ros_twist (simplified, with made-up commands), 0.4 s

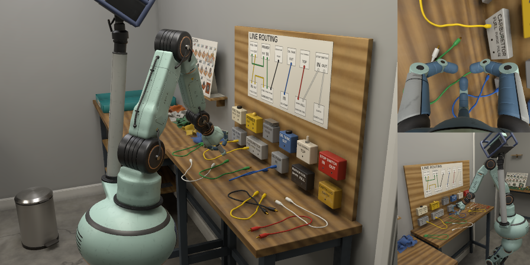R 397 311 99, 57 36 -74, 72 -66 23, 25, tips 0 -20 132, 18 10 133, -18 10 133. Base. Camera -288 -1295 714, 32 90 -29, 94 -35 -2

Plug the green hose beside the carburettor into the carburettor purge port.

twist: {linear: {x: -0.008, y: 0.048, z: -0.015}, angular: {x: 0.91, y: 0.59, z: -1.21}}
gripper: {position: 0.025}
thumb: {thumb_x: 0.000, thumb_y: 0.000, thumb_z: 0.000}
index: {index_x: 0.000, index_y: 0.000, index_z: 0.000}
middle: {middle_x: 0.000, middle_y: 0.000, middle_z: 0.000}
cmd_vel: {linear: {x: 0.000, y: 0.000}, angular: {z: 0.000}}
